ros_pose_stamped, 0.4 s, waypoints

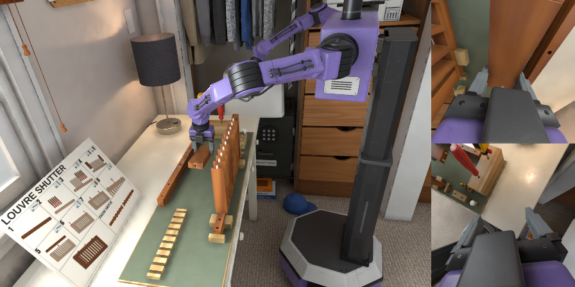R 532 -209 202, 32 50 -81, 76 -64 -10, 94. L 545 276 88, 7 -13 -99, 98 21 4, 59. Base. Camera 5 1208 746, 40 -77 -50, -91 -41 -9
right_pose: {position: {x: 0.5321, y: -0.2095, z: 0.2015}, orientation: {x: -0.868, y: -0.387, z: -0.261, w: 0.171}}
right_gripper: {position: 0.0940}
left_pose: {position: {x: 0.5446, y: 0.2759, z: 0.0877}, orientation: {x: 0.627, y: 0.776, z: -0.027, w: 0.069}}
left_gripper: {position: 0.0595}
base: {forward: 0.0000, left: 0.0000, turn_left: 0.000}

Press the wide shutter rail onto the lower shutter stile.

right_pose: {position: {x: 0.5320, y: -0.2098, z: 0.2015}, orientation: {x: -0.868, y: -0.387, z: -0.261, w: 0.171}}
left_pose: {position: {x: 0.5233, y: 0.3273, z: 0.1666}, orientation: {x: 0.675, y: 0.716, z: 0.150, w: -0.093}}
left_gripper: {position: 0.0496}
